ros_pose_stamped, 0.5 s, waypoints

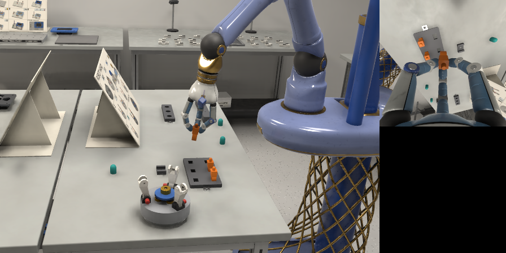R 483 213 1001, 13 -5 -99, 72 -68 13, 12, tips 0 -16 147, 15 11 146, -8 5 142. Base. Camera 701 1435 1526, -15 -91 -39, -99 14 4
pose: {position: {x: 0.4829, y: 0.2126, z: 1.0014}, orientation: {x: 0.916, y: 0.394, z: 0.050, w: 0.047}}
gripper: {position: 0.0124}
thumb: {thumb_x: 0.0000, thumb_y: -0.0155, thumb_z: 0.1466}
index: {index_x: 0.0148, index_y: 0.0107, index_z: 0.1463}
middle: {middle_x: -0.0075, middle_y: 0.0045, middle_z: 0.1425}
base: {forward: 0.0000, left: 0.0000, turn_left: 0.000}

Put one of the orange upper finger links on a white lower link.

pose: {position: {x: 0.5438, y: 0.3244, z: 1.0112}, orientation: {x: 0.942, y: 0.313, z: 0.099, w: 0.074}}
gripper: {position: 0.0000}
thumb: {thumb_x: 0.0000, thumb_y: -0.0073, thumb_z: 0.1430}
index: {index_x: 0.0058, index_y: -0.0007, index_z: 0.1404}
middle: {middle_x: -0.0062, middle_y: 0.0040, middle_z: 0.1420}
base: {forward: -0.0001, left: 0.0000, turn_left: 0.000}
